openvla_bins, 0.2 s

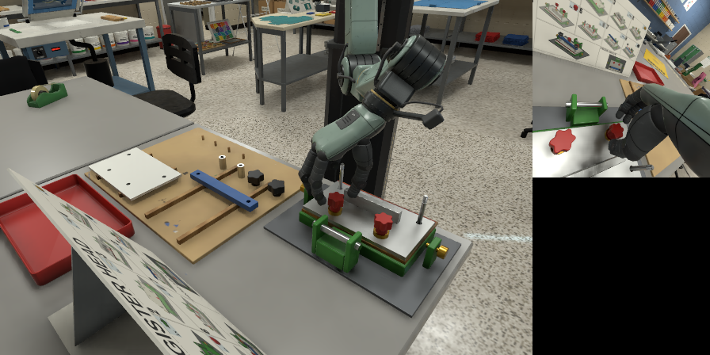R 135 27 678, 3 84 54, -99 10 -10, 45, tips 20 24 148, 31 88 150, 8 88 150, -13 49 80. Base. Camera 1399, -3 -84 -54

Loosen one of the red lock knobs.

128 134 131 128 128 128 99 128 128 128 128 128 128 128 128 128 128 128 128 128 128 128
